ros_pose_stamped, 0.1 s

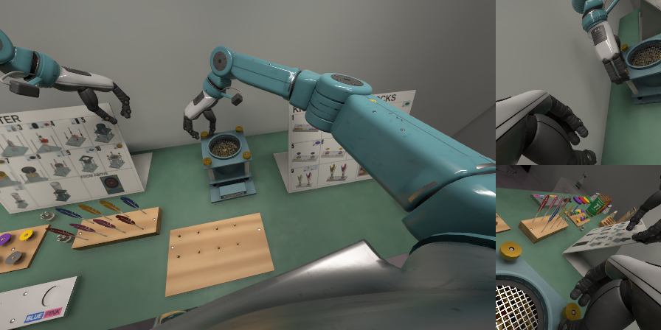R 597 -20 160, 0 0 -100, 4 100 0, 31, tips 16 24 124, 21 70 126, 4 70 125. L 634 189 253, 0 0 -100, -59 80 0, 19, tips 15 -30 125, 21 -64 126, 4 -64 125. Base. Head -19 53. Camera 154 -24 536, 57 -20 -80, -33 -95 0
right_pose: {position: {x: 0.5971, y: -0.0205, z: 0.1602}, orientation: {x: 0.020, y: 1.000, z: 0.000, w: 0.001}}
right_gripper: {position: 0.0311}
right_thumb: {thumb_x: 0.0157, thumb_y: 0.0239, thumb_z: 0.1242}
right_index: {index_x: 0.0209, index_y: 0.0696, index_z: 0.1256}
right_middle: {middle_x: 0.0036, middle_y: 0.0704, middle_z: 0.1254}
left_pose: {position: {x: 0.6339, y: 0.1893, z: 0.2528}, orientation: {x: -0.313, y: 0.950, z: 0.000, w: 0.001}}
left_gripper: {position: 0.0194}
left_thumb: {thumb_x: 0.0150, thumb_y: -0.0298, thumb_z: 0.1245}
left_index: {index_x: 0.0212, index_y: -0.0643, index_z: 0.1258}
left_middle: {middle_x: 0.0037, middle_y: -0.0641, middle_z: 0.1251}
base: {forward: 0.0000, left: 0.0000, turn_left: 0.000}
head: {pan: -0.331, tilt: 0.921}

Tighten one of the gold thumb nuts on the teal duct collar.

right_pose: {position: {x: 0.5971, y: -0.0205, z: 0.1582}, orientation: {x: -0.024, y: 1.000, z: 0.000, w: 0.001}}
right_thumb: {thumb_x: 0.0163, thumb_y: 0.0246, thumb_z: 0.1242}
right_index: {index_x: 0.0208, index_y: 0.0695, index_z: 0.1256}
right_middle: {middle_x: 0.0036, middle_y: 0.0703, middle_z: 0.1254}
left_pose: {position: {x: 0.6341, y: 0.1892, z: 0.2527}, orientation: {x: -0.312, y: 0.950, z: -0.001, w: 0.000}}
left_gripper: {position: 0.0195}
left_thumb: {thumb_x: 0.0150, thumb_y: -0.0299, thumb_z: 0.1245}
left_index: {index_x: 0.0212, index_y: -0.0647, index_z: 0.1258}
base: {forward: -0.0002, left: -0.0001, turn_left: 0.000}
head: {pan: -0.329, tilt: 0.921}
